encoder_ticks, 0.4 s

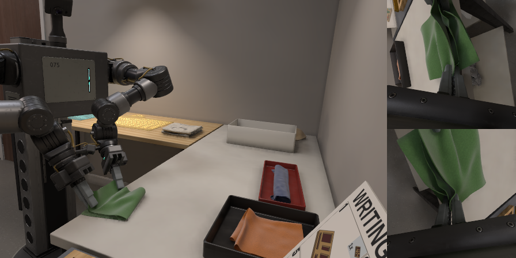R joints 68 43 -80 119 -66 -43 47, 541 -204 799, 54 19 -82, 80 17 57, 4. L joints 89 -9 -117 102 -64 -55 90, 516 -85 798, 70 -27 -67, -63 23 -75, 3. Torso joints 654. Base. Camera 1117 -581 1161, -55 81 -22, 82 57 5
2818,2541,1139,3401,1295,1555,2583,4,3055,1940,721,3213,1321,1422,3072,3,654,0,0,2048

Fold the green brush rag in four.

2831,2520,1136,3361,1271,1588,2588,0,3052,1941,718,3205,1329,1435,3059,3,653,0,0,2048
